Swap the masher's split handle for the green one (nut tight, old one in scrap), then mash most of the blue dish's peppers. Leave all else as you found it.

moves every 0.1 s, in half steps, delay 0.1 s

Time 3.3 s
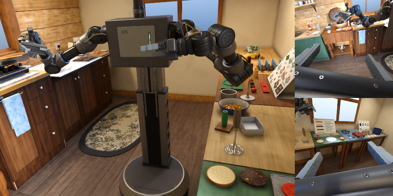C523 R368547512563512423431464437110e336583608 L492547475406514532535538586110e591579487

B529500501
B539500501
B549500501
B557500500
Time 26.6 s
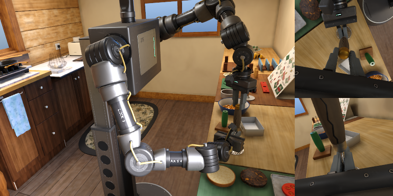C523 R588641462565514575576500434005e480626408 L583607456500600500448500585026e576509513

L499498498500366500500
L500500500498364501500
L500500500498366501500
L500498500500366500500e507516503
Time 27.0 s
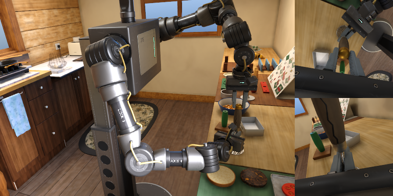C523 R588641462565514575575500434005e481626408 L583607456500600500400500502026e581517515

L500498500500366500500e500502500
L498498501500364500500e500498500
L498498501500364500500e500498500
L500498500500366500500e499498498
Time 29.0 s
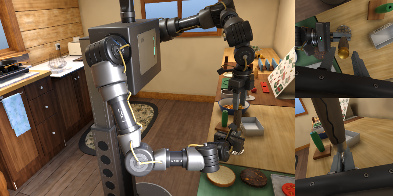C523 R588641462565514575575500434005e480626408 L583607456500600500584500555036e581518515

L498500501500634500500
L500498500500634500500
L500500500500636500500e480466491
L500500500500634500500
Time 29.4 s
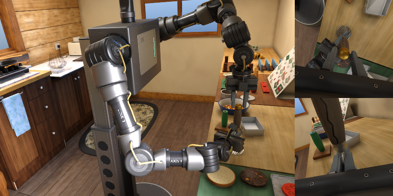C523 R588641462565514575575500434005e481626408 L583607456500600500592500460033e577510513

L500500500500634500500e487478494
L500498500500634500500e494492499
L500500500500634500500e498496501
L500500500500634500500e498498501
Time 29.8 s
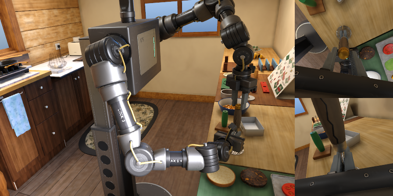C523 R588641462565514575575500434005e480626408 L583607456500600500527500404033e575507512

L500500500500634500500e501500502
L500498500500634500500e501500502
L500498500500634500500e500498500
L500500500500634500500e501500502
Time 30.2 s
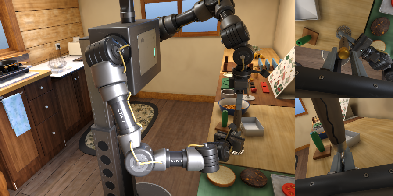C523 R588641462565514575575500434005e481626408 L583607456500600500442500418033e575507512

L500500500500634500500e504504502
L500500500500634500500e501502502
L500500500500636500500e498498501
L498500501500634500500e500500500
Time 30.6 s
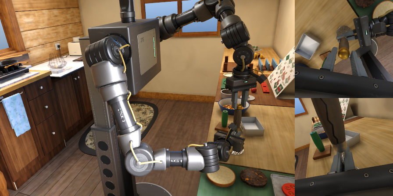C523 R588641462565514575575500434005e481626408 L583607456500600500400500493033e575507512

L498500501500634500500e501498502
L500500500500634500500e500498500
L501500502500634500500e497496499
L500498500500634500500
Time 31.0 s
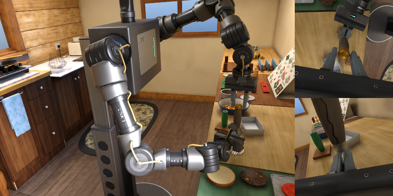C523 R588641462565514575575500434005e481626408 L583607456500600500432500573033e575507512

L498498501500634500500
L498500501500626500500
L498500501501584502500
L501500502500538500500
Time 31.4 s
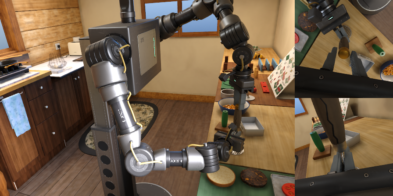C523 R588641462565514575575500434005e481626408 L583607456500600500509500600033e571503510

L501500502500508500500
L500500500
hold
hold
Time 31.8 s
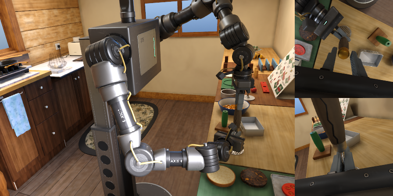C523 R588641462565514575575500434005e480626408 L583607457500600500518500598033e571503510

L500500500500450500482
L500500500500402500500
L501500502500368500500
L501500502500366500500
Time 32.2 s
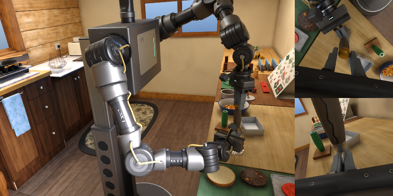C523 R588641462565514575575500434005e481626408 L583607456500600500468500595025e574506512

L498500501500364500500
L500500500500364500500
L500500500500366500500
L500500500500366500500
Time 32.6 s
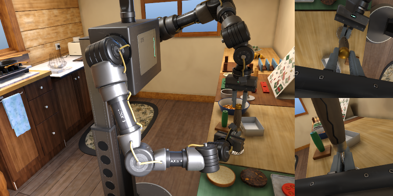C523 R588641462565514575575500434005e481626408 L583607456500600500411500545025e577511513

L500500500500366500500
L500500500500364500500
L500500500500366500500e508516505
L500500500500366500500e501502502
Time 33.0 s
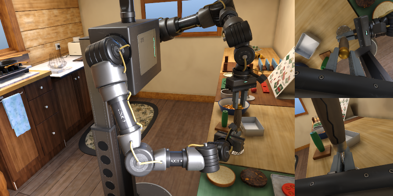C523 R588641462565514575575500434005e481626408 L583607456500600500409500459025e580517515

L500500500500366500500e500498500
L499500498500364500500e499498498
L500500500500366500500e499498498
L500500500500366500500e500500500
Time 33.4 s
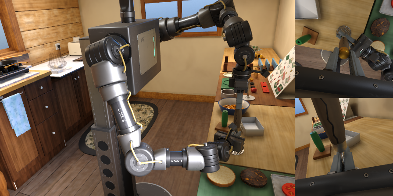C523 R588641462565514575575500434005e481626408 L583607456500600500474500403025e581518515

L500500500500366500500e499500498
L500498500500364500500e501502502
L500498500500366500500e500500500
L500500500500364500500e499498498
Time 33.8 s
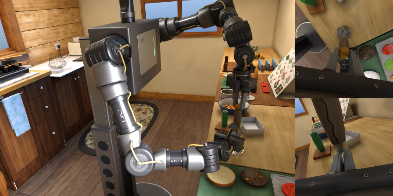C523 R588641462565514575575500434005e481626408 L583607456500600500566500425025e580518515

L500498500500364500500e500500500
L498498501500366500500e499498498
L500498500500366500500e500500500
L500498500500366500500e500498500
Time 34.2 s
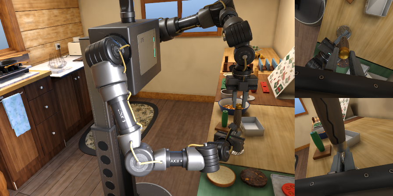C523 R588641462565514575575500434005e481626408 L583607456500600500600500504025e580517515

L500500500500364500500
L498498501500382500514e501502502
L499500503500464500508
L500498500500556500500e486466497
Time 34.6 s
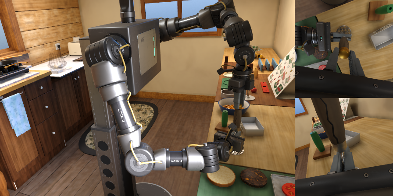C523 R588641462565514575575500434005e481626408 L583607456500600500574500567027e580518515

L500498500500618500500
L500498500500636500500
L498500501500636500500
L500500500500636500500e480466491
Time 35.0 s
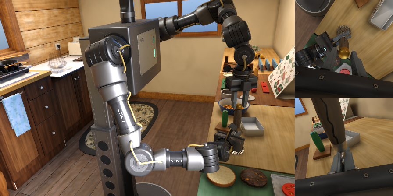C523 R588641462565514575575500434005e481626408 L583607456500600500600500491033e578512513

L501500502500634500500
L500500500500636500500e485476495
L498500501500634500500e494490499
L500500500500634500500e501500502
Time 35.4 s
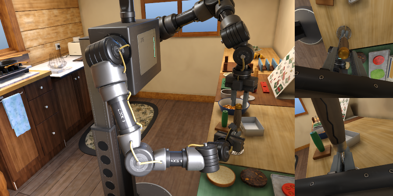C523 R588641462565514575575500434005e481626408 L583607456500600500556500417033e575507512

L500498500500634500500e501500502
L500500500500634500500e502502503
L500500500500634500500e501500502
L500500500500634500500e498496501
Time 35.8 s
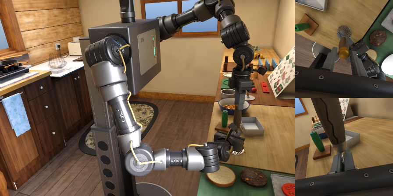C523 R588641462565514575575500434005e481626408 L583607456500600500471500404033e575507512

L500500500500634500500e501500502
L500500500500634500500e501500502
L500498500498636501500e501498502
L500498500500636500500e498496501
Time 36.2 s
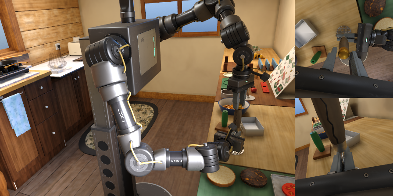C523 R588641462565514575575500434005e481626408 L583607456500600500413500451033e575507512

L498500501500636500500e501502502
L498500501500634500500e503504501
L501500502500636500500e500500500
L501500502500634500500e497496499
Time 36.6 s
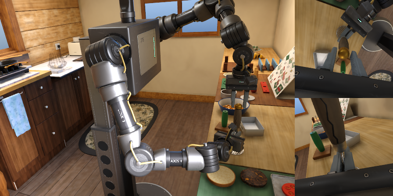C523 R588641462565514575575500434005e481626408 L583607456500600500407500537033e575507512

L500500500500636500500e499500498
L499498498500620500482
L500498500500538500500
L498500501500444500500
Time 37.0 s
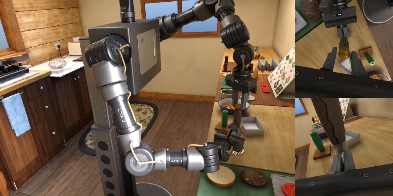C523 R588641462565514575575500434005e481626408 L583607456500600500464500593033e575507512

L498500501500380500500
L500500500500364500500
L500500500500364500500
L500500500498366501500
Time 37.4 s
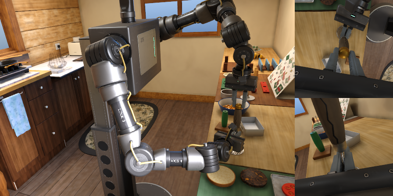C523 R588641462565514575575500434005e480626408 L583607456500600500411500546025e577510513

L500500500498366501500
L500500500500366500500e511524507
L500500500500366500500e506516501
L500500500500366500500e501502502
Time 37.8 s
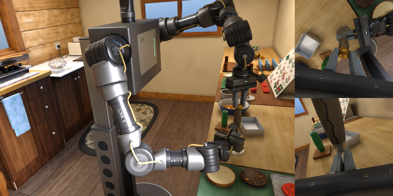C523 R588641462565514575575500434005e481626408 L583607456500600500408500460025e580517515

L500500500500364500500
L500500500500366500500e500500500
L500500500500364500500e499498498
L500500500500364500500e499498498
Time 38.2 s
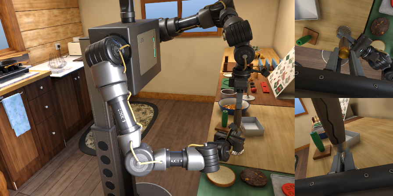C523 R588641462565514575575500434005e481626408 L583606456500600500472500404025e581518515

L500500500500364500500e499498498
L500500500500366500500e497494499
L500500500500366500500e499500498
L500500500500364500500e499500498
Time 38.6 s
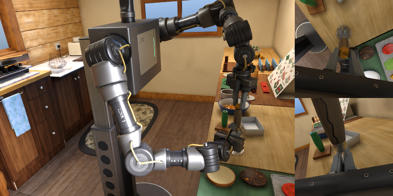C523 R588641462565514575575500434005e481626408 L583606456500600500566500425025e580517515

L500500500500364500500e502506499
L500500500500366500500e500500500
L498500501500364500500e499498498
L500500500500366500500e500500500
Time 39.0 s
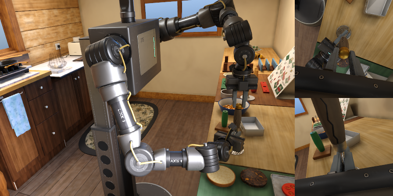C523 R588641462565514575575500434005e481626408 L583606456500600500600500493025e580517515

L500498500500366500500e500500500
L500494500500374500500
L498490501500414500500e501500502
L498488501500460500500
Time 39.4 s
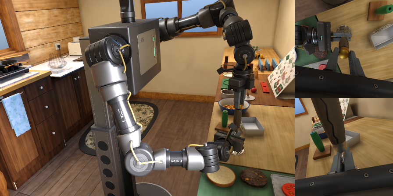C523 R588641462565514575575500434005e481626408 L583606456500600500571500570025e580518515

hold
hold
L500498500
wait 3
L498496501
L499494503
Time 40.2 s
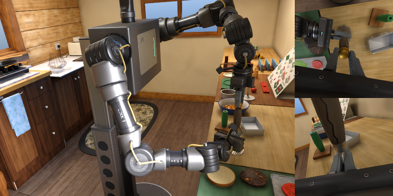C523 R588641462565514575575500434005e481626408 L583604456500600500565500576025e580517515

L506494510500510500500
L514498522500522500500
L525508541500544500500
L535522556500562500500
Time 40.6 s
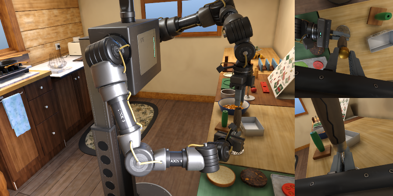C523 R588641462565514575575500434005e481626408 L584604459500600500572500570025e582516518

L547544560500582500500e524500546
L552562553500594500500
L552580531500602500500
L552592508500604500500
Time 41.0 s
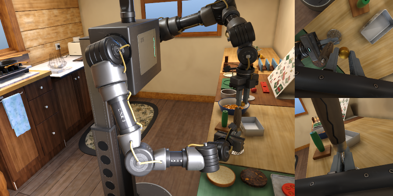C523 R588641462565514575575500434005e480626408 L593613469500600500597500522025e586518525

L550604490500606500500
L548606479499604498500e494582461
L546608476499600498500e492608460
L543608478499590498500e487620464
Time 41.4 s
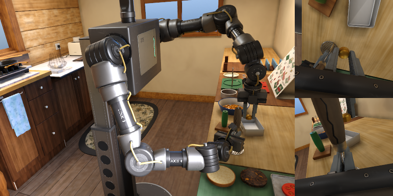C523 R588641462565514575575500434005e481626408 L602630468499600500593501463025e586528520

L534604483499574498500e480612465
L525596487499554498500e473602468
L514578492499532498500e474584474
L504560495e478566480
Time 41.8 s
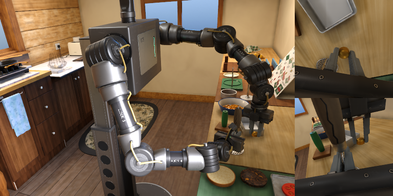C523 R588641462565514575575500434005e481626408 L609650465499600500563500422025e582549513

L501538497501504497500e482542490
L500520500499500498517e495526496
L500506500500500500500
hold
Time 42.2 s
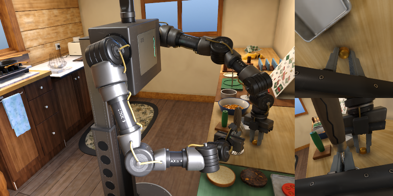C523 R588641462565514575575500434005e481626408 L609659464500600500557500418025e579559510

L498500501
hold
hold
L500500500
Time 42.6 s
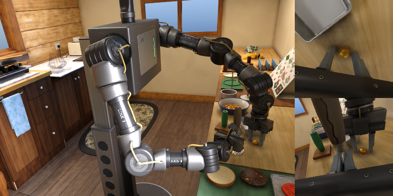C523 R588641462565514575575500434005e481626408 L609659464500600500558500418042e579560510

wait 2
L500492500
L498482501
L498464501499504498500
L495448503498508497505
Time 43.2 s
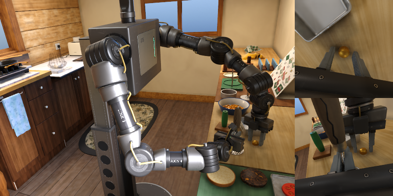C523 R588641462565514575575500434005e481626408 L609657464500600500557500418042e579559510

L491424508495522496500
L482408513493536493506
L475392520491556489500
L467384526490570485504
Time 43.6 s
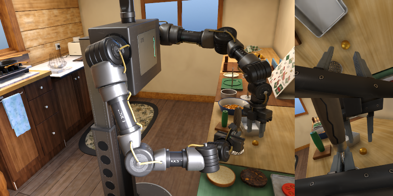C523 R588641462565514575575500434005e481626408 L608645466503600497546496412048e586547519

L463378528490578480500e525382581
L460376527489582479503e513382577
L457380522492582476500e501386570
L452390518494582475500e492402555
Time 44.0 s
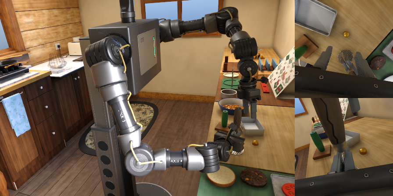C523 R588641462565514575575500434005e481626408 L601622470512598486499487401055e591525534

L442412498496582472500e483416529
L432440479497578469500
L427472458500570469500
L429490450499560472504
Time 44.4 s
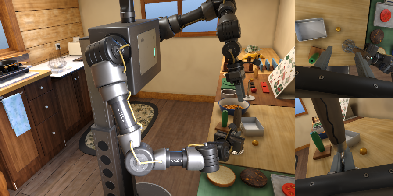C523 R588641462565514575575500434005e481626408 L589604470521594473441490420055e588507539

L444502455499546479500
L461504468499530487500
L480504484500516493497
hold
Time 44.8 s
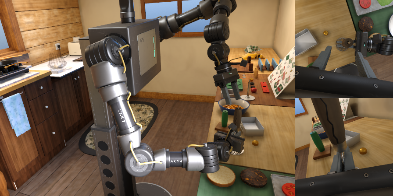C523 R588641462565514575575500434005e481626408 L579604463525591467421499439059e585507532

hold
hold
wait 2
L502506499
L504516495
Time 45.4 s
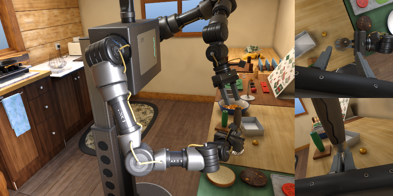C523 R588641462565514575575500434005e481626408 L579604462525591466420500440056e585507531

L507532489
L511544484500500500492
L515556479
L517562478500500500492e507552477
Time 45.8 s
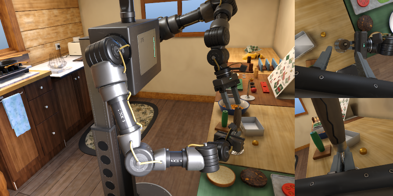C523 R588641462565514575575500434005e481626408 L581610459525591467420500440048e586514528

L515558479e504544481
L514546484
L508528490
L504516495
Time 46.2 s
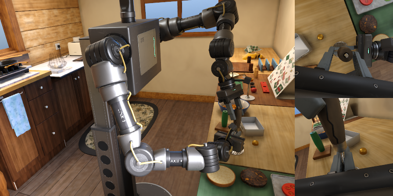C523 R588641462565514575575500434005e481626408 L583620456525591467420500440046e587520525

L501506497
hold
hold
L500500500500500500472
